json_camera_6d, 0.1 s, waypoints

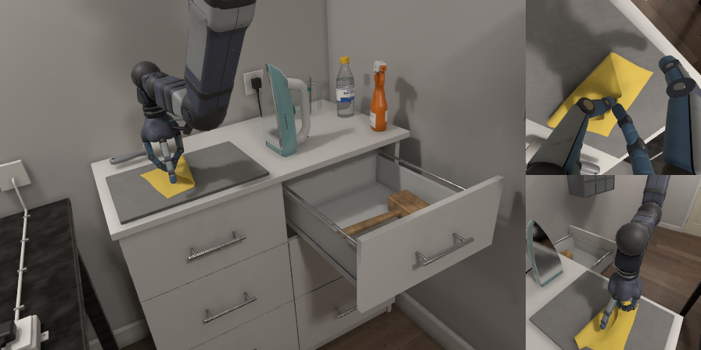R -261 -25 1092, 11 88 46, -94 24 -24, 0, tips 0 -8 147, 90 0 145, 1 7 147, -89 0 145. Base. Camera 1359, -11 -88 -46
{"arm": {"position": [-0.261, -0.025, 1.092], "rotation": [0.324, 0.403, -0.856, -0.939, 0.245, -0.240], "gripper": 0.000, "thumb": [0.000, -0.008, 0.147], "index": [0.090, 0.000, 0.145], "middle": [0.001, 0.007, 0.147], "ring": [-0.089, 0.000, 0.145]}, "base": [0.000, 0.000, 0.000]}

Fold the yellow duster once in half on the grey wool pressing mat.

{"arm": {"position": [-0.260, -0.005, 1.074], "rotation": [0.574, 0.318, -0.755, -0.811, 0.348, -0.471], "gripper": 0.000, "thumb": [0.000, 0.005, 0.139], "index": [0.091, 0.000, 0.145], "middle": [0.000, -0.011, 0.136], "ring": [-0.089, 0.000, 0.145]}, "base": [0.000, 0.000, 0.001]}
